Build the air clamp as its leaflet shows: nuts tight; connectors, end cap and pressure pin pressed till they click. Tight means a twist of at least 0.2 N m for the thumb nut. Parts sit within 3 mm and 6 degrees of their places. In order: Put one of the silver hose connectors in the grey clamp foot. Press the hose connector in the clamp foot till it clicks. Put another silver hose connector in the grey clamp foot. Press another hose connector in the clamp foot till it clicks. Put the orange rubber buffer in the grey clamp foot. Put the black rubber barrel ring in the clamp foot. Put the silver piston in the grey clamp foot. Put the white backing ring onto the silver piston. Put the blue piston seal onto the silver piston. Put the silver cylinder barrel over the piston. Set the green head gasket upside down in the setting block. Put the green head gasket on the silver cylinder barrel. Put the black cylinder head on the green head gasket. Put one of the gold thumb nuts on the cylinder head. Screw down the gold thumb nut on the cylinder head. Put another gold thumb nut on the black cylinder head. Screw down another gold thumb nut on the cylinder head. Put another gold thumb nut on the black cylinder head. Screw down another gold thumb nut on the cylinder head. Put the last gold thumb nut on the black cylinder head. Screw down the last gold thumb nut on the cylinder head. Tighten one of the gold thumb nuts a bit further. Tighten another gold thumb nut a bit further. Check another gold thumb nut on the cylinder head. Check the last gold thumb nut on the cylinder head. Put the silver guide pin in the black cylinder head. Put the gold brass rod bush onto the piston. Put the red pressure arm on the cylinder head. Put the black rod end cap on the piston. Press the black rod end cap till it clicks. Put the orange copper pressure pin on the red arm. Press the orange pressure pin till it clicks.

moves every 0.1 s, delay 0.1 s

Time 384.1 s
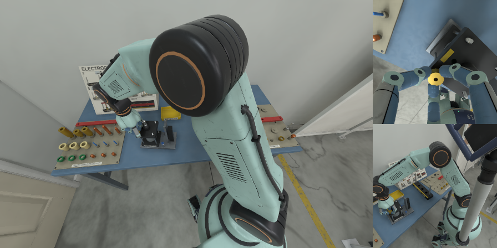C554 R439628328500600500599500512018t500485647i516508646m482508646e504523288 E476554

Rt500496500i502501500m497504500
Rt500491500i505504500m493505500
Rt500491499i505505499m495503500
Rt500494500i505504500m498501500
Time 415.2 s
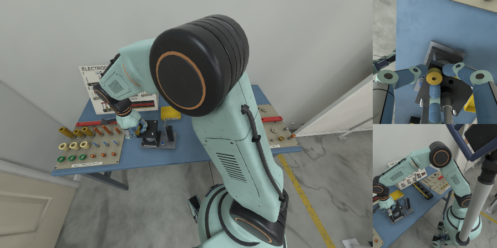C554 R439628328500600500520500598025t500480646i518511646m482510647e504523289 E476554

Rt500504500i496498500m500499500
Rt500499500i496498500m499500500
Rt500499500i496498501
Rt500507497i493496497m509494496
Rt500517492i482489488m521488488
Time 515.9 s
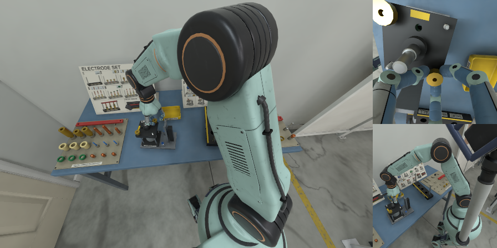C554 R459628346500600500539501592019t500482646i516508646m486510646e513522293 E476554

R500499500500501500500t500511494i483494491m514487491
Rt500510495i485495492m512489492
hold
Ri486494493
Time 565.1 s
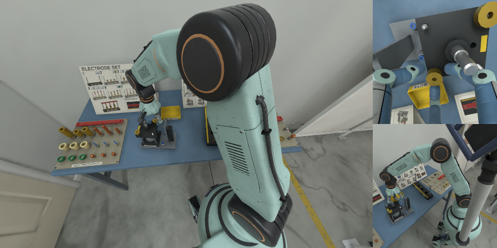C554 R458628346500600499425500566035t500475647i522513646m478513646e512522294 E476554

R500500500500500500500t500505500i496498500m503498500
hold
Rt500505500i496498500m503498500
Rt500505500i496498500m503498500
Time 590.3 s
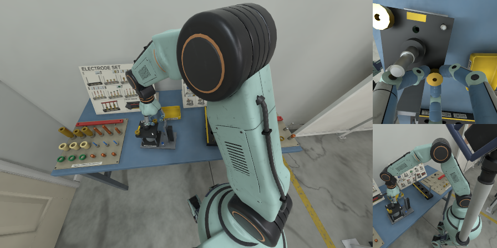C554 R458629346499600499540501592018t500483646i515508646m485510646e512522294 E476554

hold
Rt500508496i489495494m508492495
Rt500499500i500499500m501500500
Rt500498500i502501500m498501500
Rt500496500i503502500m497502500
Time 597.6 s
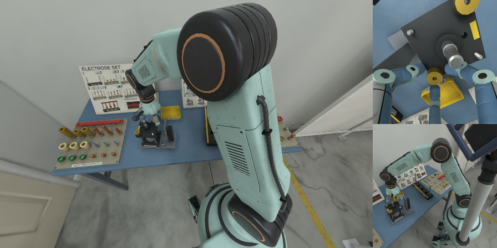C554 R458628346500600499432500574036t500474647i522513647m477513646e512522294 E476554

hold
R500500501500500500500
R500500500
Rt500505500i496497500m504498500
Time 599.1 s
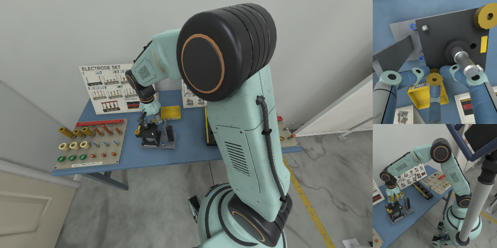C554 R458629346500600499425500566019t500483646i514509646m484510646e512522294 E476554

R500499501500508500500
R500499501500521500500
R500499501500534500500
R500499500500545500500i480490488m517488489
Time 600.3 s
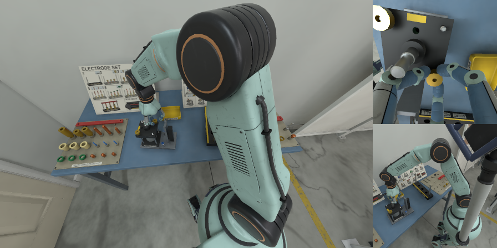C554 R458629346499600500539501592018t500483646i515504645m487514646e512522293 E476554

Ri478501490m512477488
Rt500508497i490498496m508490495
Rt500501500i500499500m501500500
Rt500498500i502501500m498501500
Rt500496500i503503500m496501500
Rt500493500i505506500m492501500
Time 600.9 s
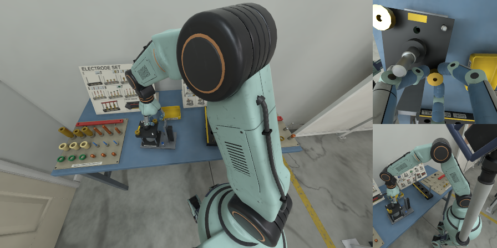C554 R458628345499600500539501592023t500481646i518504646m486516646e512522294 E476554

Rt500493500i505508500m492499500
Rt500496500m495498500
Ri501504500
R500500500500488500500m499498500
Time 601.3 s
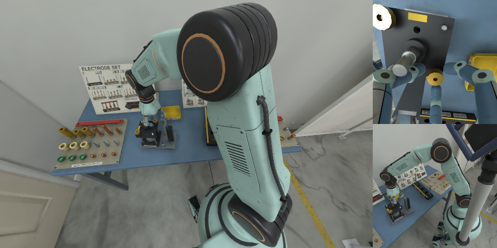C554 R458628345499600500539501592035t500475646i522512646m479514646e513522294 E476554

R500500500500466500500
R500500501500450500500
R500500501500446500500
R500500500500445500500
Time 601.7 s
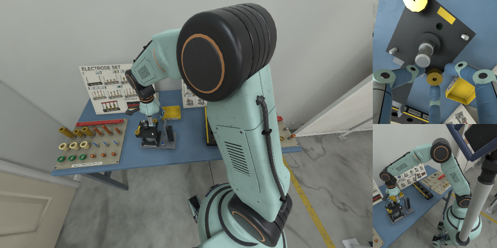C554 R458628346500600499486501599035t500475646i522513646m478513646e512522294 E476554

R500500500500445500500
R500501500500458500500
R500501500500479500500
hold
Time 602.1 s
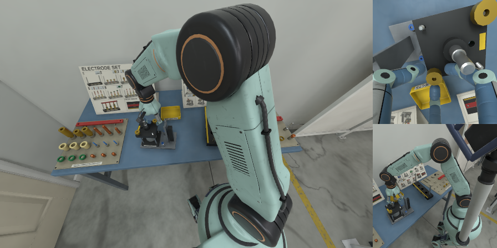C554 R458629346500600499425500567035t500475646i522513646m478513646e512522294 E476554

hold
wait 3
R501500500
hold
hold
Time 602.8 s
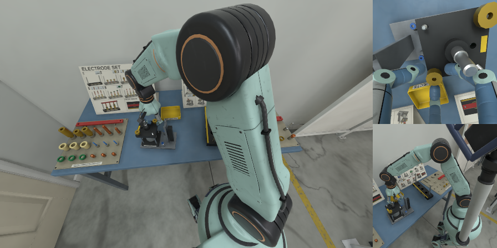C554 R458629346500600499425500566035t500475646i522513646m478513646e512522294 E476554

hold
Rt500505500i497498500m503498500
hold
Rt500505500i497498500m503498500
Rt500505500i497498500m503498500
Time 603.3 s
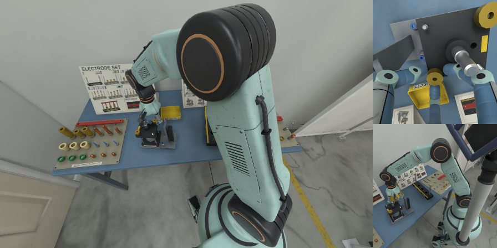C554 R458628346500600499425500566027t500480646i519511646m480511646e512522294 E476554

Rt500505500i497498500m503498500
Rt500499500i497498501m503498501
Rt500499499i497498500m504498500
Ri498499500m500501500
R500501500t500512495i488493493m512493493
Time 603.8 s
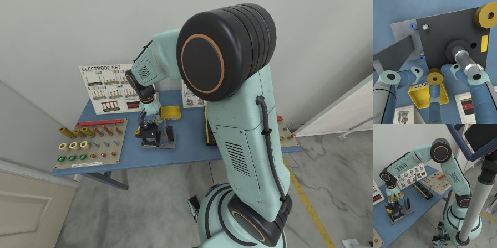C554 R458628346500600499425500566023t500480647i517509647m483510647e512522294 E476554

Rt500522490i476487484m524486484
R499500500500504500500t500522489i475486483m525485483
R498500501500512500500i476487484
R498500502500520500500t500523487i473486481m526483481
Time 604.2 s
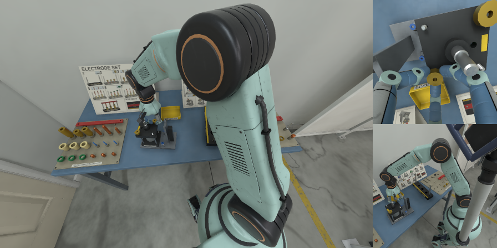C554 R458629346500600499429501570018t500483646i515507645m486510646e512522294 E476554

R498499502500527500500t500525485i470486478m528481478
R498499502500524501500t500527484i468487477m528479477
R498499502501513501500i468489478m527477477
Ri468492478m525476477
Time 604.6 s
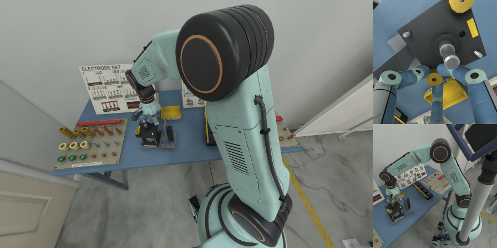C554 R458629346500600499454501589018t500483646i516503645m488513645e512522294 E476554

R498499502
Ri467493479m524474478
R499499502500506500500i466494479
R499499503500518500500
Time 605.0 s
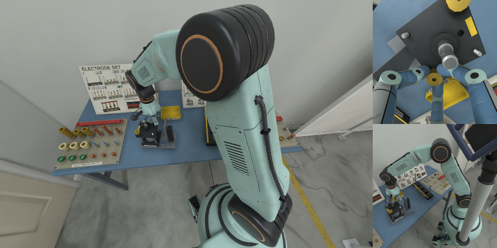C554 R458629346500600499456500590018t500483646i516503645m488512645e512522294 E476554

R500499503500526500500i466495478m523473477
R500499502500528500500
R499499502501522500500
R499499502501511501500
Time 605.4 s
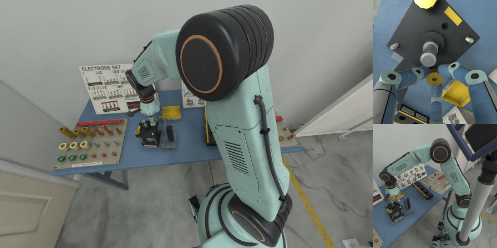C554 R458629346500600499490501600017t500483646i516505645m487511645e512522294 E476554

Ri465494478m523473478
hold
R499499502500501500500
hold
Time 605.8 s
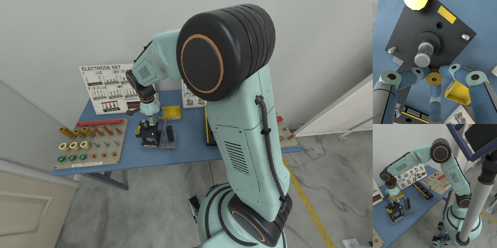C554 R458629346500600499495501600017t500483646i513508645m486509645e512522294 E476554

R500499502
R500499502501507500500t501528483i469489478
R501499502500518500500
R501499502500526500500i470488479m526477477
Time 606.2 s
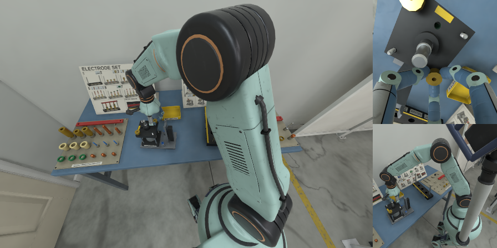C554 R458629346500600499502501600017t500483646i513510645m485507646e512522294 E476554

R501499502500529500500
R501499501500523500500
hold
R500499502501504500500
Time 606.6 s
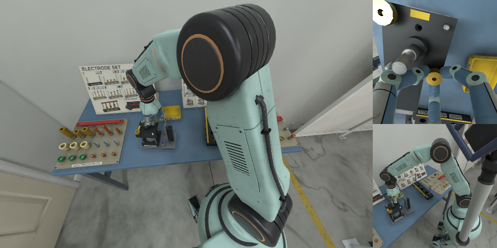C554 R459629346500600499535501594017t500483646i514509645m485508645e512522294 E476554

Ri469488479m526478478
hold
R500499501500501500500t500515493i483494491m515488491
R500499500t500499500i499500500m500499500
R500499500500489500500t500498500i501501500m498500500
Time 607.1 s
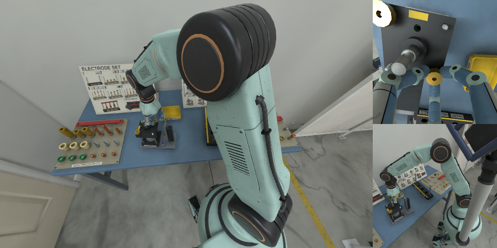C554 R458629346500600499536501593018t500482646i514509646m485509646e512522294 E476554

R499499500500467500500t500496500i502502500m496501500
R500500499500452500500t500494500i505504500m494503500
R500500499500447500500t500494500i507503500m494504500
R500500499500447500500t500497500i505502500m496503500
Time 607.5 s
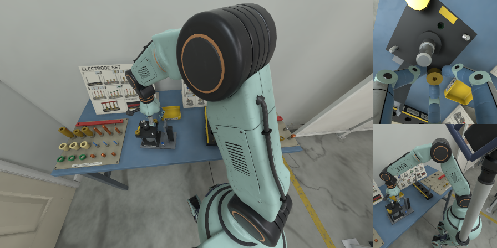C554 R458628346500600499474500596032t500475647i519512646m479511646e512522294 E476554

R500500500500447501500m499502500
R500500500500458501500
R500500500500481500500
hold
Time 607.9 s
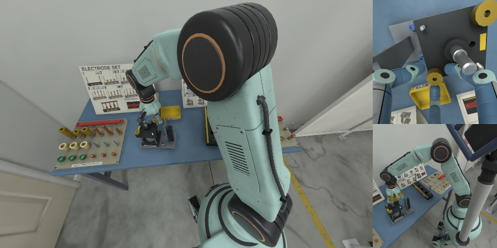C554 R458628346499600499426500567035t500474647i522513646m478513646e513522294 E476554

R500500500500500500500
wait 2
Rt500505500i497498500m503498500
hold
Rt500505500m503498500
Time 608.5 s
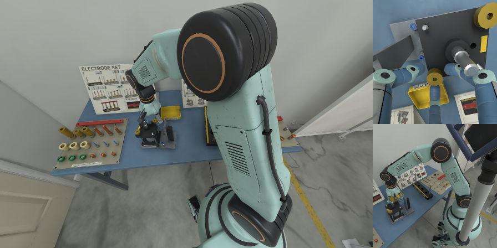C554 R458628346499600499425500567033t500475647i521513646m478513646e513522294 E476554

Rt500505500i497498500m503498500
Rt500505500i497498500m503498500
Rt500505500i497498500m503498500
Rt500499500i497498501m504498501
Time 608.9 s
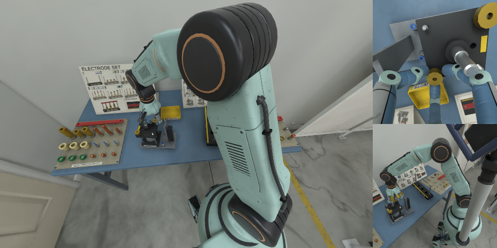C554 R458628345499600499426500567023t500482647i517510646m482510646e513522294 E476554

Rt500499499i497498500m499500500
Rt500507497i495497497m506496497
Rt500519491i483490489m519489488
R500500500500504500500t500523489i478487485m524486485
R499500501500511500500t500521489
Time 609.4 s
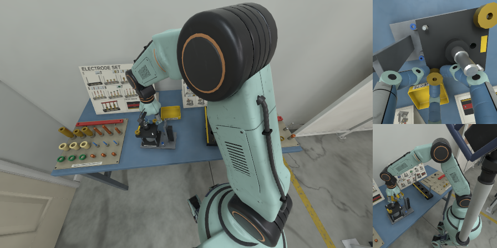C554 R458628345499600499426500567019t500483646i515509646m484509646e513522294 E476554

R499500502500520500500
R498499502500527500500t500522488i475487483m525484483
R498499502500524500500t500525486i471487480m526481480
Rt500528483i467487477m526479478
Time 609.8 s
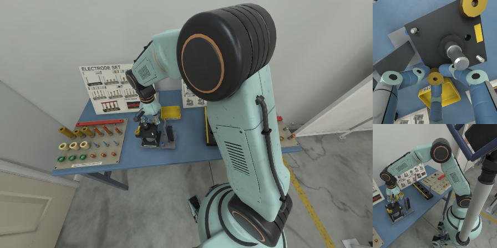C554 R458629346500600499446501584018t500484646i517505645m487511645e512522294 E476554

R497499501501504500500i466489476m524477478
hold
Ri465491476m523476478
R497499502500500501500
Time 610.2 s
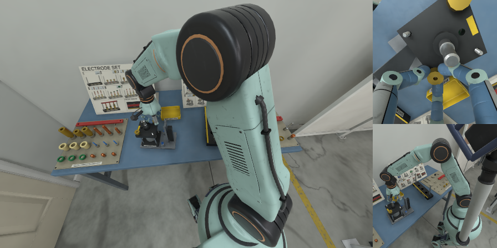C554 R458629346500600499456501590018t500484647i517504645m489512645e512522294 E476554

Ri465492477m522475478
hold
R498499502501507500500t501528483i465492477m522474478
R498499502501518500500
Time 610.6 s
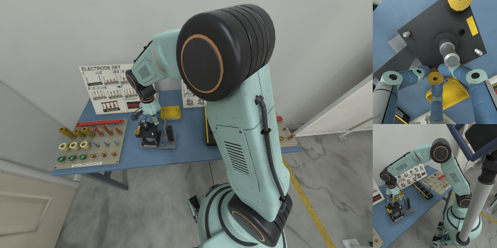C554 R458629346500600499455501589018t500483647i517504645m488512645e512522294 E476554

R498499502500526500500t501528483i464493477m521473478
R500499503500529500500t501528483i466495478m522471477
R500499503500523501500t501528483i467497479m522469476
R500499503501511501500t501528483i466500479m520467476
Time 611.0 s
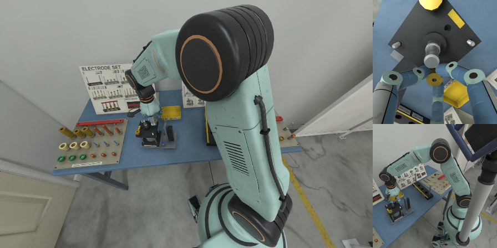C554 R458629346500600499486501599017t500483647i515501644m489514645e512522294 E476554

hold
Rt501528483i466501480m520466476
Rt501528483i466502480m519465476
R501499503500508500500t501528483i466503480m519464475
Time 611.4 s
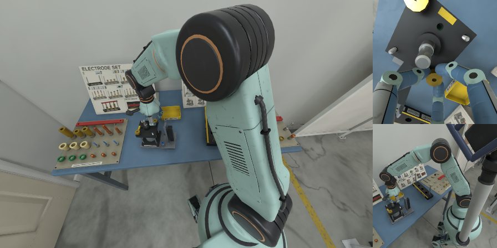C554 R458629346500600499494501600017t500483647i515501644m489514645e512522294 E476554

R501499503500519500500t502528483
R502499503500527500500t502528483i465504480m518463475
R502499502501529500500t502528483
R502499502501523500500t502528482i465505480
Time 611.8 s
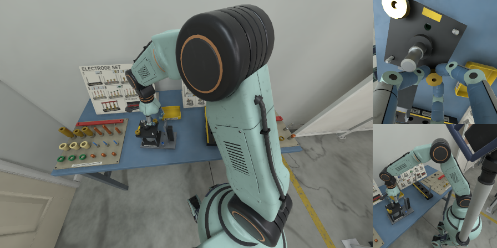C554 R458629346500600499522501597017t500483647i515501644m488513645e512522294 E476554

Rt502528482i465506480
R502499502500504500500t502528483
Rt502528483i464507480
Rt502528482
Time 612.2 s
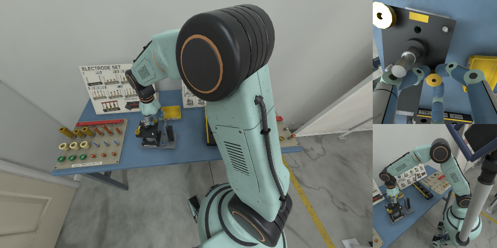C554 R458629346500600499535501593017t500483647i514501644m488514645e512522294 E476554

R504499500t501515492i481502491m514479488
R503499497t500501500i512487503m502502500
R500499498t500499500i523489508m502507500
Rt500497499i524492507m499509500
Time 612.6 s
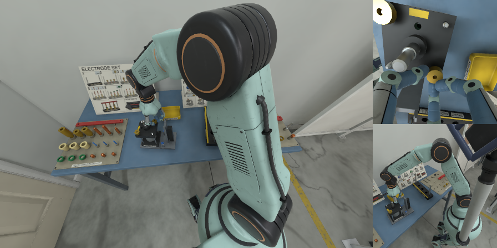C554 R459628346500600500537500593016t500481647i496513638m486508645e512522294 E476554

R496498500t500492499i525499507m492508500
R494492499500498501500t500491499i532502509m493504501
R494484499500495501500t500494500i535502509m493500501
R500476499500493500500t500498500i519502503
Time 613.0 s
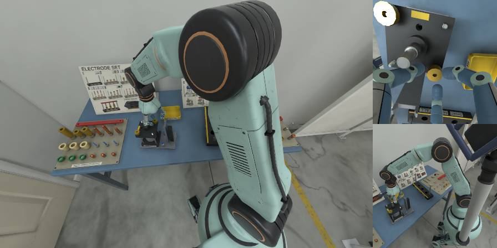C554 R458624345499600500534501594040t500471646i526513647m479516646e513521292 E476554

R504468500500492500500t500501500i501501500
R505463501500490500500t500501500i494500499
R513470503500491500500i493500499m499499500
R527483507500494500500i496500500
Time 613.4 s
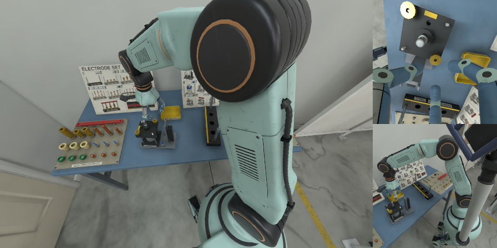C554 R460611346499600500522500598041t500472646i527514647m477515646e517518289 E476554

R540494509499496499500
R547498510499496499500
R549500510500497500500
R549500510500497500500
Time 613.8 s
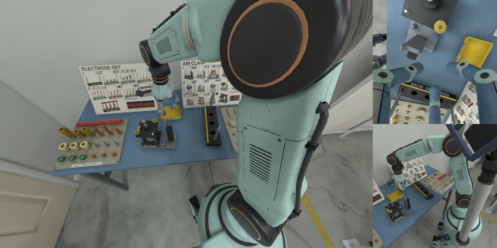C554 R478609350499600499515501599040t500472646i525514647m476514646e525514286 E476554

R549500509500496499500
R549500509500497499500
R549500509500497499500
R550499509500496499500
